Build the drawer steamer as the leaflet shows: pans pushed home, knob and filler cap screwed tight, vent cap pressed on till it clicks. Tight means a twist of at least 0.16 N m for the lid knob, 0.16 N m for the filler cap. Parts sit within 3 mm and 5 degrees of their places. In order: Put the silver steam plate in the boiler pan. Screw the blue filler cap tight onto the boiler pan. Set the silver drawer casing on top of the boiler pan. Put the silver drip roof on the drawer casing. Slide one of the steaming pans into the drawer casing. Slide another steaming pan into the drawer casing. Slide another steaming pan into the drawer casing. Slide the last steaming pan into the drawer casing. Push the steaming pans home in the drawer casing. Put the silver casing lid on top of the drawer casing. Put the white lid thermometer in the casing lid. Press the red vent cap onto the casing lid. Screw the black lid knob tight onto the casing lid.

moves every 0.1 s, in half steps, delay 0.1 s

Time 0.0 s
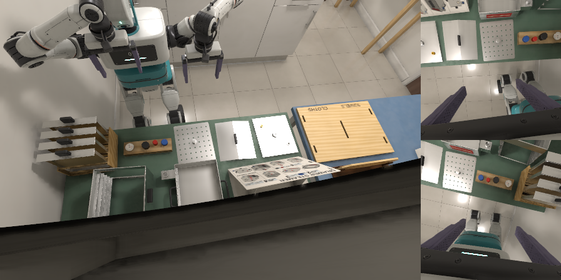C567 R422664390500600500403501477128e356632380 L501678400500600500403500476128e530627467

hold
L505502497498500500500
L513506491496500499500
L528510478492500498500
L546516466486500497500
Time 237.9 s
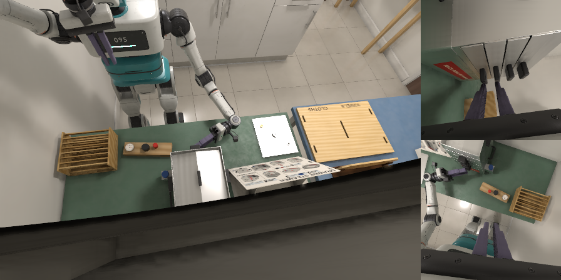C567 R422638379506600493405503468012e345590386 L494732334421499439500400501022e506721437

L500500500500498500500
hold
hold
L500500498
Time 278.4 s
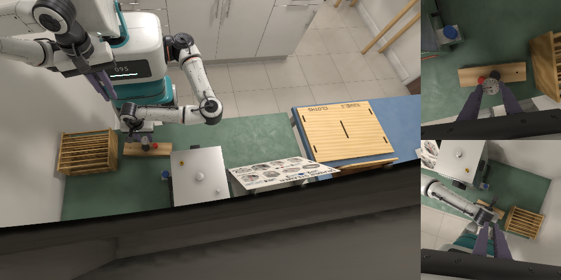C567 R428638343506600493405503467012e352591350 L443730345499600500400499492042e516657348

L592490507500492498500
L592490507500492498500
L585482504500492500500
L576470498500494500500e562476559
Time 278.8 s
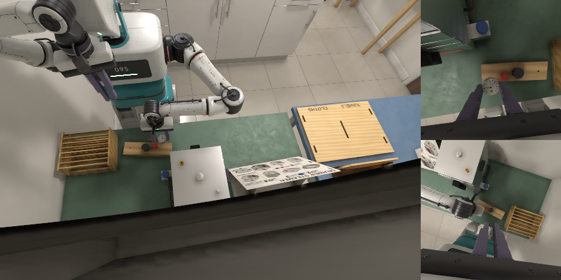C567 R429638343506600493405503467012e352591350 L460727346499600499401499487042e535655361

L562450493502496498500
L549430489
L541418485
L537414485
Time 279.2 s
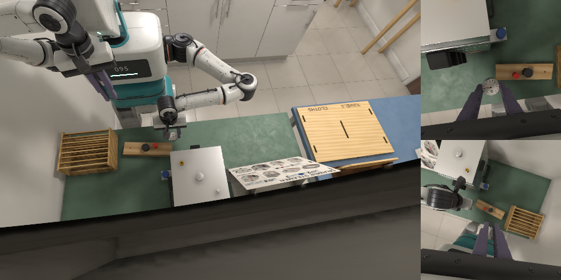C567 R428638343506600493405503467012e352591350 L473710344499600500401499485042e543648371

L532416482
L528416479
L528414479e502460513
L528416479
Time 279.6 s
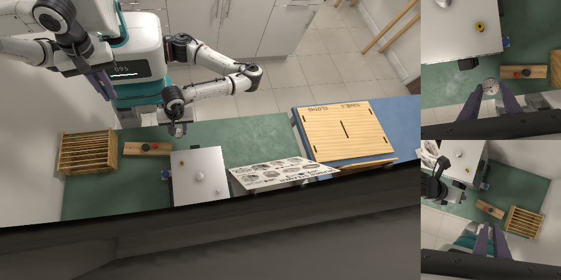C567 R428638343506600493405503468012e352591350 L480691339499600500401499485042e544640375

L526428470
L520446457
L512474437e479470482
L503496419
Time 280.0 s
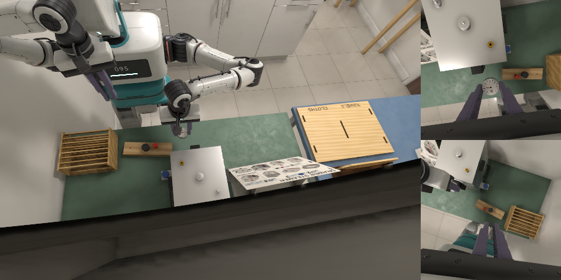C567 R429638343506600493405503467012e352591350 L484681330499600501401500485042e542633373

L501504411
L500508413e465498461
L498510426
L497508442
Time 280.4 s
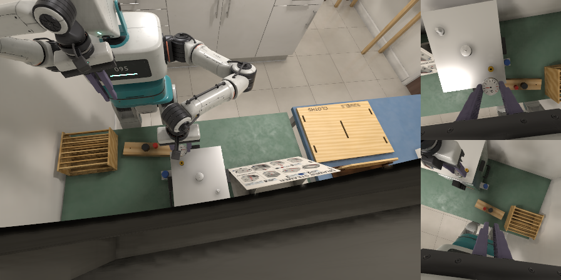C567 R428638343506600493405503468012e352591350 L483682310499600502401500485042e534632364

L499506461
L502504476
hold
L500502498498500500500
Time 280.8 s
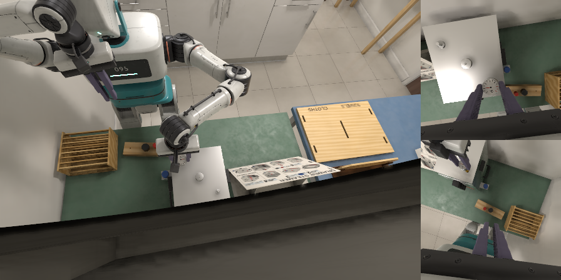C567 R428638343506600493405503467012e352591350 L484683306500600501401500485042e531633361

hold
hold
L498502500
L498506500
L500508500
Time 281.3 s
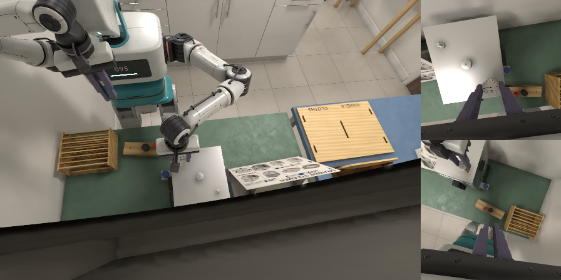C567 R428638343506600493405503467012e352591350 L483683306500600500401500485042e531633361

L500508500
L500506500
L502506500
hold
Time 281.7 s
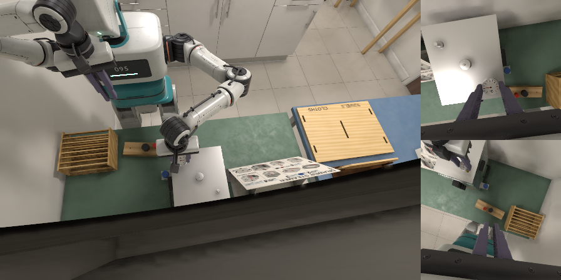C567 R428638343506600493405503467012e352591350 L483685306500600500401500485042e531634361

L500500502
hold
hold
hold
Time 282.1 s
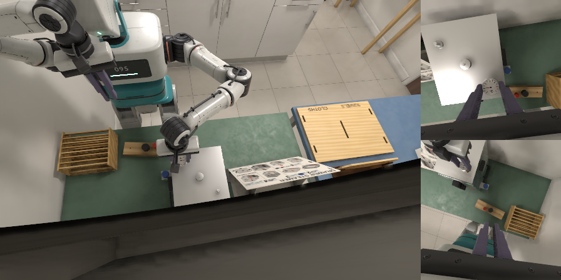C567 R428638343506600493405503467012e352591350 L483685306500600500401500485042e531634361

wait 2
L500502500
L500504502
L500504502
L500506500
L500506500
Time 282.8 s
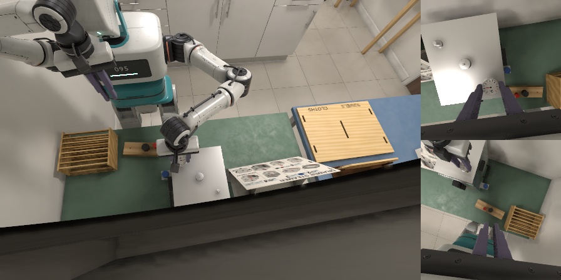C567 R428638343506600493405503467012e352591350 L483686307500600500401500485042e532634361

L500506500
hold
L500502498
L500504498
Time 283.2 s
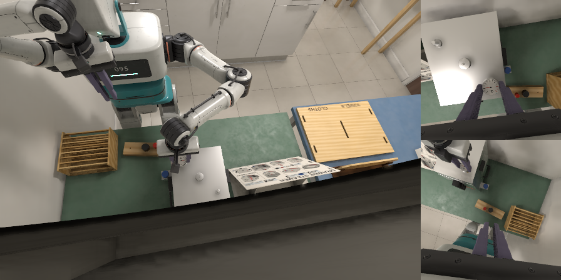C567 R428638343506600493405503467012e352591350 L484687307500600500401500485042e532635361

L500506498
L500508498
L500510498
L498512500
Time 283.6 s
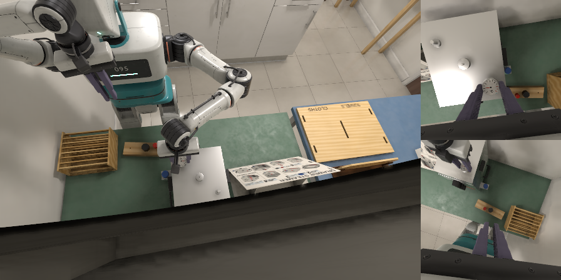C567 R428638343506600493405503467012e352591350 L484689306500600500401500485042e532636361

L498514500
L500512500
L500510500
L500508500
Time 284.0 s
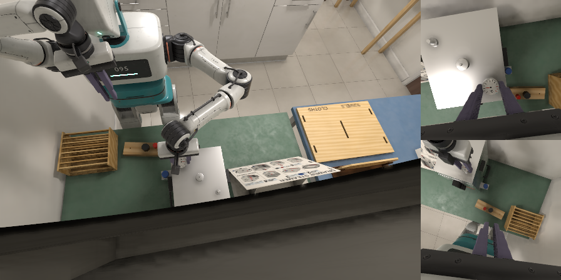C567 R428638343506600493405503467012e352591350 L483692306500600500401500485042e533637361

L500506500
L498504500
L498504500
L498504500
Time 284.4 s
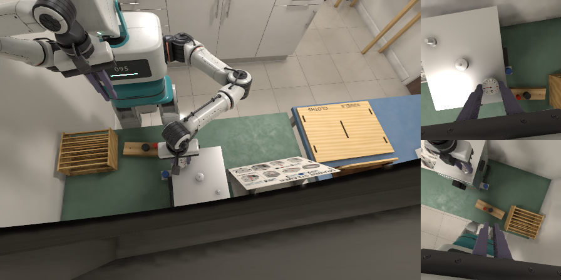C567 R428638343506600493405503467012e352591350 L483693306500600500401500485042e533638361

L498506500
L498508498
L500500500
hold
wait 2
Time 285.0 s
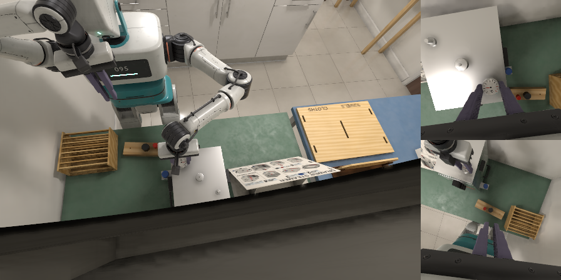C567 R428638343506600493405503467012e352591350 L483693306500600500401500485042e533638361

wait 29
L498502498
L498504498
L498506500
L498508500
hold
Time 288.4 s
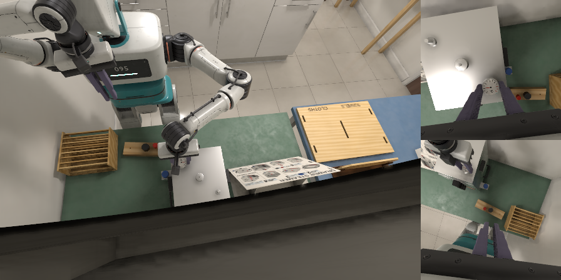C567 R428638343506600493405503467012e352591350 L483693306500600500401500485042e533638361

L498510500
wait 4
L498508500500500500514
L498506500
hold
hold
L500502500
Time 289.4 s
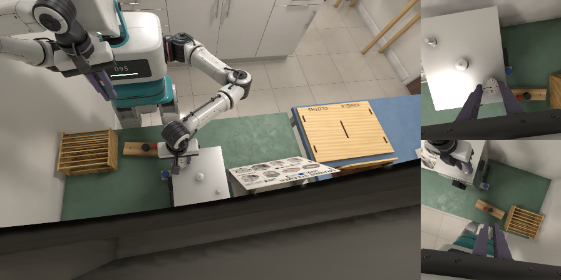C567 R428638343506600493405503468012e352591350 L483693306500600500401500485056e533638361

hold
hold
hold
L500490498
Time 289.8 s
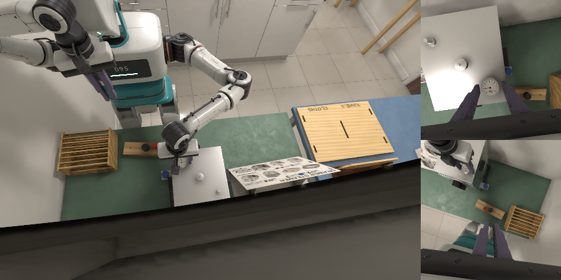C567 R428638343506600493405503467012e352591350 L483693306500600500401500485056e533638361

L502476500
L503458507500502500500
L503450519500504500503
L501468549500512500500
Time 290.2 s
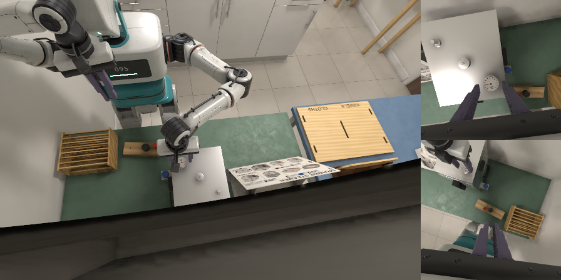C567 R428638343506600493405503467012e352591350 L484685308500600499401500486056e533635362

L499496579502520500496
L497508591502522500500e540504544
L494512595502522500492
L497514593502524500500
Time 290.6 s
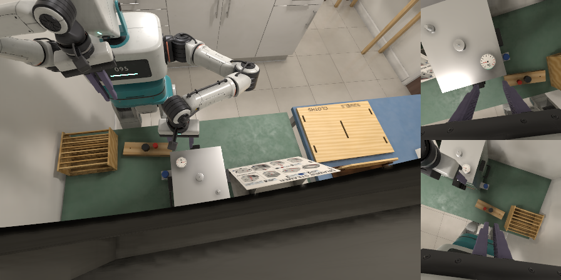C567 R428638343506600493405503467012e352591350 L483685327500600499400500502051e541635372

L498522585502524500500
L487542561502528500500
L471562533502532500495
L460572519502532500500
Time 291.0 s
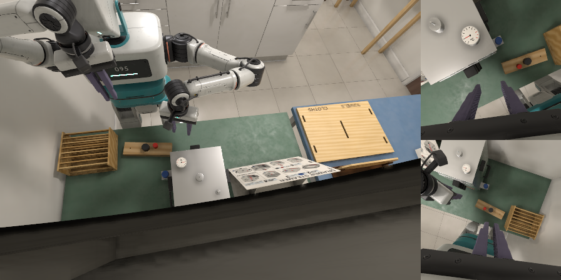C567 R429638343506600493405503467012e352591350 L480694341500600499403500524046e545640376

L459574515502534500500e487524473
L461576513502534502500
L463578511500534502496
L465578512500534500500
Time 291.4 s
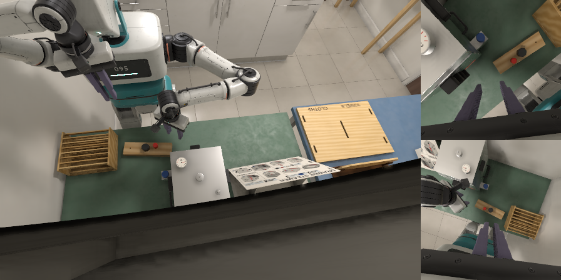C567 R428638343506600493405503467012e352591350 L472711344500600500412500548042e542647369

L467576512500532500500
L463572513500532502500
L457568512500532502497e469530468
Re500502500 L442562503498528502507
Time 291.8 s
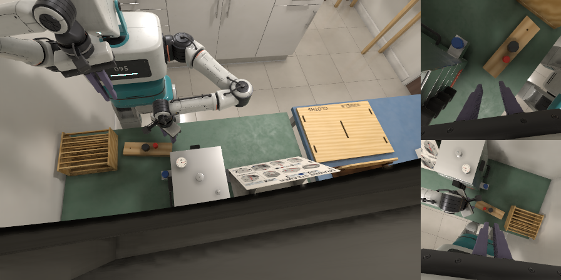C567 R428639343506600493405503468012e352592350 L462730347500600501429499571039e536655363

L428552495500526502500
L426546494500524500500
L435542498500520500500
L453528499500514502500
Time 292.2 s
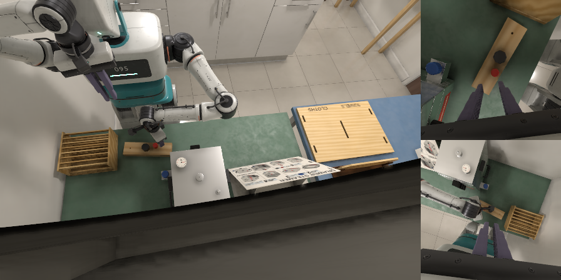C567 R428638343506600493405503468012e352591350 L448739346500600501441499581039e522661352

L474518499498508502503
L490508500498504502500
L498502500500502502496
hold
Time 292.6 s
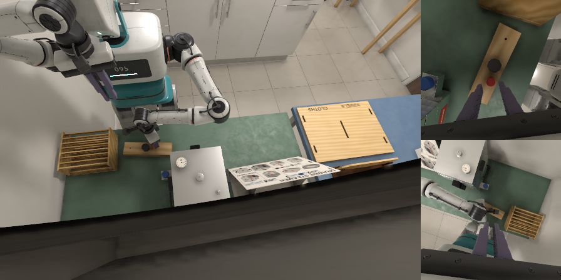C567 R428638343506600493405503467012e352591350 L444741346499600500445499583042e519663350

hold
hold
hold
L500504500
L500508500
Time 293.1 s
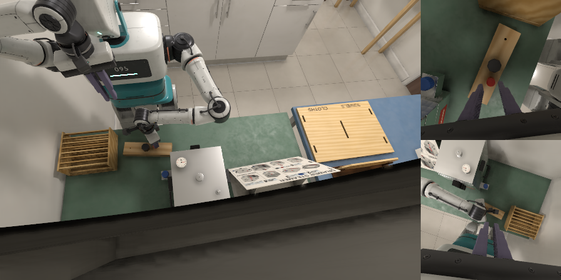C567 R428638343506600493405503467012e352591350 L444742346499600500445499583038e519663350

L498514500500498498503
L498522500
L498528500
L498532500
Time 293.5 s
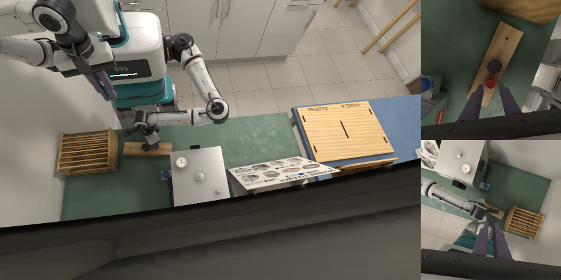C567 R428638343506600493405503467012e352591350 L444746346500600501444499583041e517666350

L498530502500500500496
L500526502500500500494
L500518500
L500510498500500500504
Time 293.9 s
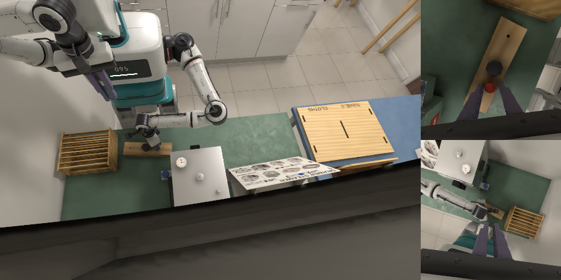C567 R428638343506600493405503467012e352591350 L444752346500600501444499583041e517669350

hold
hold
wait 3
L502500500498500500464
hold
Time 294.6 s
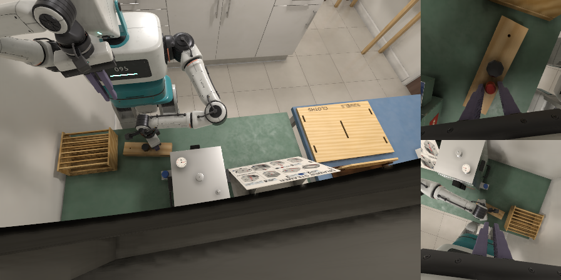C567 R428638343506600493405503467012e352591350 L444752346500600500444500583035e517669350

L500500500500500500500
hold
hold
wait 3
L500490500
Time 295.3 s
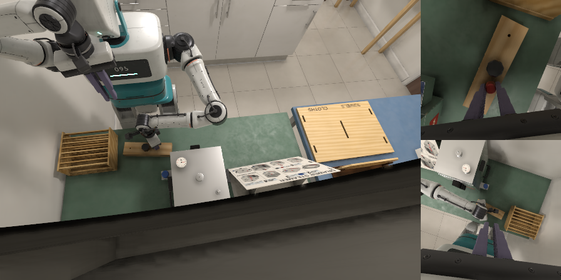C567 R428638343506600493405503467012e352591350 L444752346500600500444500583025e517669350

L500478498
L504460499
L512446502500498500500
L530442504500490500500
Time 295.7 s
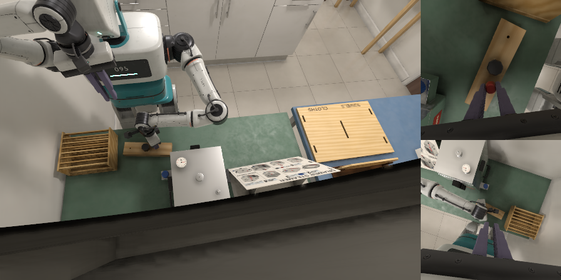C567 R428638343506600493405503467012e352591350 L444746346500600500444500583025e519665351

L552442506502482500500
L566444506502478500500
L572446507500478498500
L569442503500476498500e558458548
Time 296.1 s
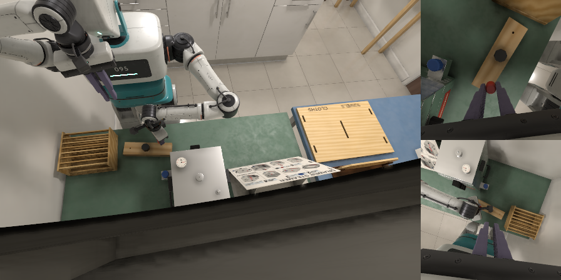C567 R428638343506600493405503467012e352591350 L456733347499600500433500574025e532658359

Re500498500 L564436498500472498500
L554426492502472500500
L544422484502470500500
L540420481500470498500
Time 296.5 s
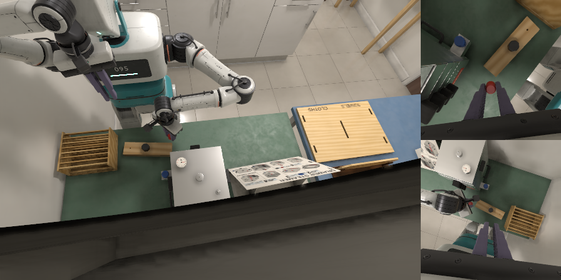C567 R428638343506600493406503467012e352591349 L470717346499600500419499559025e542648370

L538418481500470498500
L540418483500470498500
L540420483500470500500
L540420483500470500500
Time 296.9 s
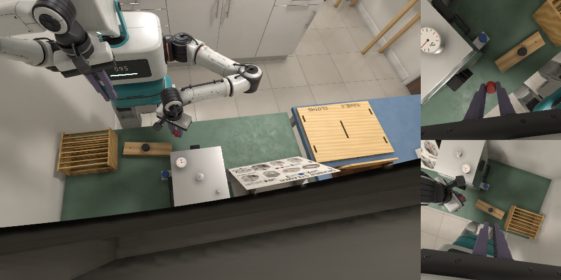C567 R428638343506600493405503467012e352591349 L479696341499600499406500535025e545641376

L542424481502470498500
L547444468500474498500
L552468451500478500500
L553488435500480500500
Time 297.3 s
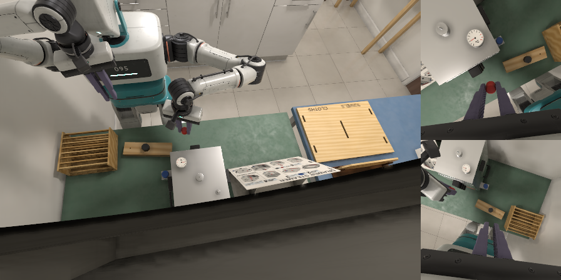C567 R428638343506600493405503467012e352591350 L488684336499600500402499517025e546637379

L549500426500482498500e490496486
L546502419498484498500
L544500417496484497500
L546504417498482498500
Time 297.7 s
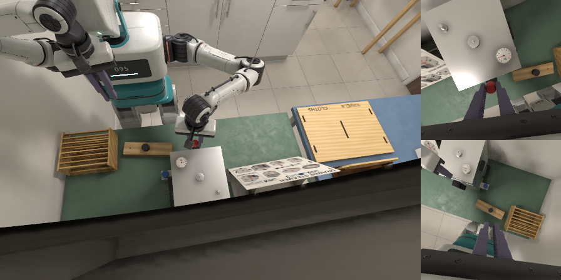C567 R428638343506600493405503468012e352591350 L499683319499600501400499503025e543637374

L548506416498482498500
L551506414496484499500
L553504412496484499500e464492463
L549508414498488498500
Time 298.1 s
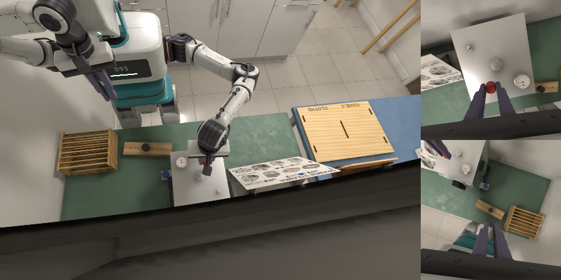C567 R428638343506600493405503468012e352591350 L510684300498600501401499490025e536636365

L540512416496492497500
L533514425496496497500
L528514436
L521510455
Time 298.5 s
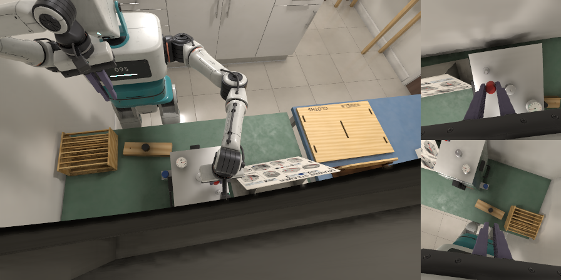C567 R428638343506600493405503467012e352591350 L519686283498600501401498484025e523637354

L513508474
L505504487
hold
hold
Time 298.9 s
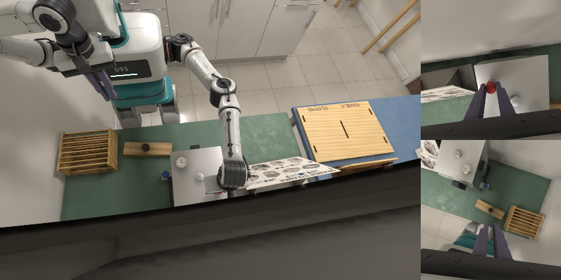C567 R428638343506600493405503467012e352591350 L521687278500600500401499484025e518637351

hold
L500504502
L498506502
L496508501
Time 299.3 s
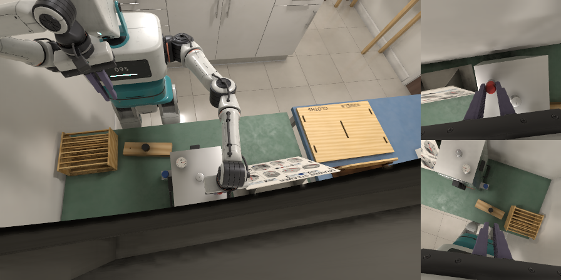C567 R428638343506600493405503467012e352591350 L521688279500600499401500484025e519637352

L496508501
L498506502
L498504500
hold
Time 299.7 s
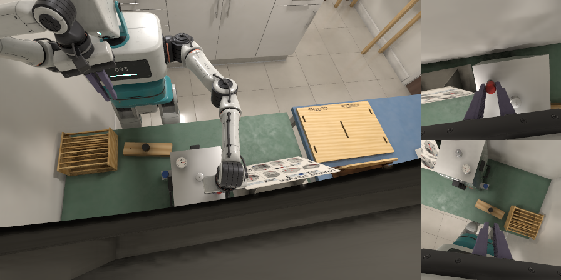C567 R428638343506600493405503467012e352591350 L520689279500600499401500484025e520638352

hold
hold
L500500502
hold
L502502500
